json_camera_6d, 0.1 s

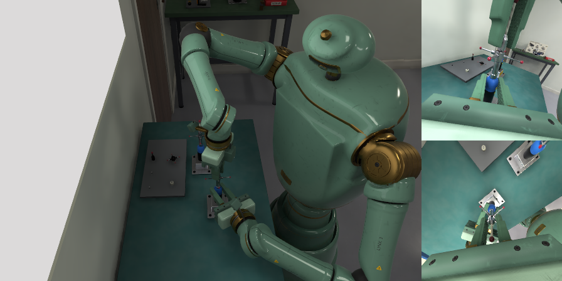R 21 92 934, 1 71 70, 41 -64 65, 20. L 22 150 991, -48 -53 69, 87 -35 34, 24. Base. Camera 895, -1 -71 -70
{"right": {"position": [0.021, 0.092, 0.934], "rotation": [-0.911, -0.283, 0.301, 0.413, -0.643, 0.645], "gripper": 0.020}, "left": {"position": [0.022, 0.150, 0.991], "rotation": [-0.059, -0.771, -0.634, 0.874, -0.347, 0.339], "gripper": 0.024}, "base": [0.000, 0.000, 0.000]}

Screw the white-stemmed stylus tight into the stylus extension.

{"right": {"position": [0.021, 0.092, 0.933], "rotation": [-0.996, 0.073, -0.060, -0.094, -0.699, 0.709], "gripper": 0.020}, "left": {"position": [0.021, 0.151, 0.991], "rotation": [-0.060, -0.772, -0.633, 0.874, -0.346, 0.340], "gripper": 0.000}, "base": [0.000, 0.000, 0.000]}
